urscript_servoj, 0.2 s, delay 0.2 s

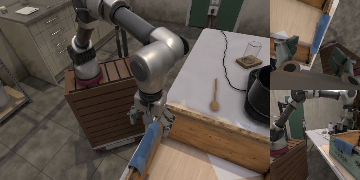R joints -24 35 65 0 80 67, 886 124 1101, 0 0 -100, -68 -74 0, 102. Camera 1189 17 1591, -69 15 -71, 28 96 -7
servoj([-0.4218, 0.6071, 1.1401, -0.0021, 1.3899, 1.1672])
rq_move(24)

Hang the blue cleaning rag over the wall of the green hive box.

servoj([-0.4252, 0.5402, 1.1639, -0.0015, 1.4368, 1.1702])
rq_move(0)
